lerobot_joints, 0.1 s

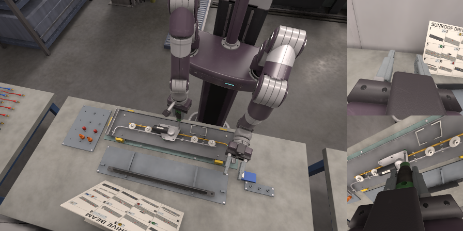R joints -19 14 35 114 -1 18 -160, 341 -92 213, 0 0 -100, 0 100 0, 31. L joints 3 37 66 89 0 -97 0, 506 214 219, 100 6 -7, 6 -100 0, 45. Torso joints 886. Base. Camera 768 104 1015, -44 -23 -87, -43 90 -2
{"right_j1.pos": -19.2, "right_j2.pos": 14.0, "right_j3.pos": 34.6, "right_j4.pos": 113.7, "right_j5.pos": -0.8, "right_j6.pos": 17.9, "right_j7.pos": -159.9, "right_grip.pos": 33, "left_j1.pos": 3.2, "left_j2.pos": 37.0, "left_j3.pos": 66.0, "left_j4.pos": 88.5, "left_j5.pos": 0.1, "left_j6.pos": -97.4, "left_j7.pos": 0.0, "left_grip.pos": 48, "t1.pos": 886.1, "forward.pos": 0.0, "left.pos": 0.0, "turn_left.pos": 0.0}

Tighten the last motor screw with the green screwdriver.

{"right_j1.pos": -19.2, "right_j2.pos": 14.4, "right_j3.pos": 34.8, "right_j4.pos": 113.5, "right_j5.pos": -0.7, "right_j6.pos": 17.5, "right_j7.pos": -149.1, "right_grip.pos": 0, "left_j1.pos": 3.2, "left_j2.pos": 37.0, "left_j3.pos": 66.0, "left_j4.pos": 88.5, "left_j5.pos": 0.1, "left_j6.pos": -97.4, "left_j7.pos": 0.0, "left_grip.pos": 48, "t1.pos": 886.1, "forward.pos": 0.1, "left.pos": 0.2, "turn_left.pos": 0.0}
